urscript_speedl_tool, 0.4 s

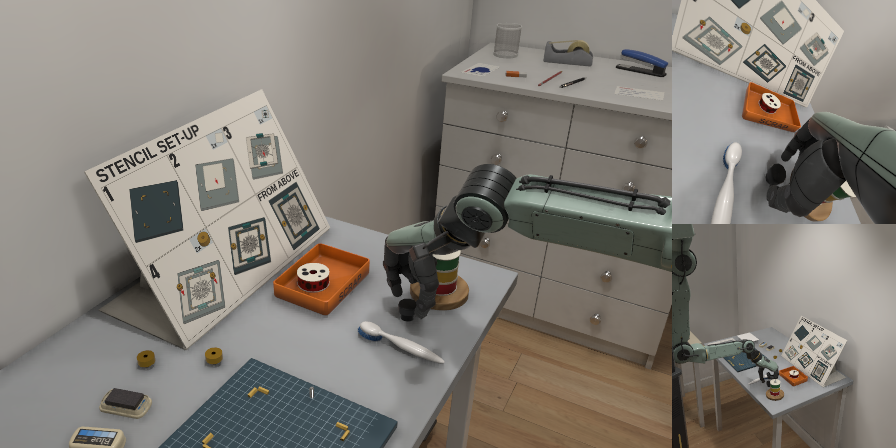R 116 618 830, 0 100 0, -51 0 86, 27, tips 20 24 148, 20 88 150, 8 52 89, -13 48 79. Camera 658, 0 50 86, 100 0 0

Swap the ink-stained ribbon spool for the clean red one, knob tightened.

speedl(in_tool([0.000, -0.001, 0.023, 0.00, 0.00, 0.00]), a=5)
rq_move(227)
set_thumb([0.001, 0.023, -0.002])
set_index([0.002, -0.023, -0.004])
set_middle([0.000, -0.002, 0.001])
set_ring([0.000, 0.002, -0.001])
